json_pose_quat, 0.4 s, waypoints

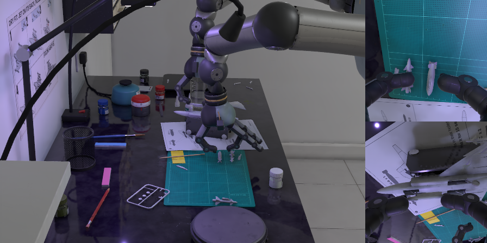R 566 -164 837, 5 27 -96, -96 28 3, 34, tips 0 -28 129, 23 89 139, 0 24 130, -23 88 140. L 500 48 787, -14 1 -99, 99 -5 -14, 24, tips 0 22 129, 23 -102 129, 0 -20 131, -23 -102 129. Base. Camera 609 1398 1476, 0 -91 -41, -100 -1 1
{"right": {"position": [0.566, -0.164, 0.837], "rotation": [0.103, -0.592, 0.794, 0.095], "gripper": 0.034, "thumb": [0.000, -0.028, 0.129], "index": [0.023, 0.089, 0.139], "middle": [0.000, 0.024, 0.130], "ring": [-0.023, 0.088, 0.140]}, "left": {"position": [0.500, 0.048, 0.787], "rotation": [0.052, -0.722, -0.688, 0.048], "gripper": 0.024, "thumb": [0.000, 0.022, 0.129], "index": [0.023, -0.102, 0.129], "middle": [0.000, -0.020, 0.131], "ring": [-0.023, -0.102, 0.129]}, "base": [0.000, 0.000, 0.000]}

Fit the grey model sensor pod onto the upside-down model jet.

{"right": {"position": [0.566, -0.163, 0.837], "rotation": [0.103, -0.592, 0.794, 0.094], "gripper": 0.019, "thumb": [0.000, -0.026, 0.128], "middle": [0.000, 0.020, 0.129]}, "left": {"position": [0.500, 0.048, 0.782], "rotation": [0.050, -0.724, -0.686, 0.048], "gripper": 0.025, "middle": [0.000, -0.020, 0.130]}}
